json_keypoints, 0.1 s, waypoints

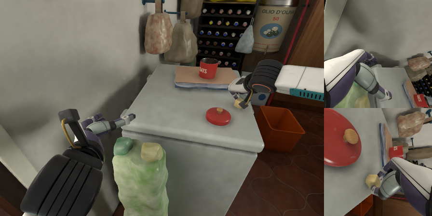R 511 -561 32, 4 -55 -83, 100 8 0, 8, tips 15 26 122, 16 66 123, 7 33 81, -8 30 73, -17 31 65. L 494 -62 127, 57 -80 -17, -73 -59 34, 93, tips 15 10 122, 21 -103 119, 4 -105 123, -13 -106 119, -28 -101 98. Camera 147 -37 394, 73 -34 -59, -43 -90 0
{"right": {"points": [505.4, -494.9, 131.4, 496.6, -562.4, 31.6, 524.8, -560.3, 31.6], "thumb": [15.2, 26.3, 121.7], "index": [15.6, 66.2, 122.8], "middle": [6.5, 32.9, 80.5], "ring": [-8.1, 29.8, 72.9], "little": [-17.1, 31.3, 64.9]}, "left": {"points": [424.9, 34.3, 146.8, 452.3, -95.5, 146.4, 534.9, -28.6, 107.6], "thumb": [15.0, 9.7, 122.0], "index": [21.3, -103.4, 119.1], "middle": [4.0, -104.9, 122.9], "ring": [-12.6, -105.6, 119.4], "little": [-28.4, -101.5, 98.4]}}

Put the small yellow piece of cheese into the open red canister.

{"right": {"points": [517.6, -497.4, 168.5, 513.8, -564.4, 68.5, 533.7, -562.6, 68.5], "thumb": [16.2, 37.0, 118.8], "index": [16.6, 55.8, 120.7], "middle": [6.5, 31.5, 74.1], "ring": [-8.0, 28.1, 66.7], "little": [-15.9, 30.5, 58.2]}, "left": {"points": [425.1, 34.3, 146.6, 452.5, -95.5, 146.2, 535.1, -28.7, 107.5]}}
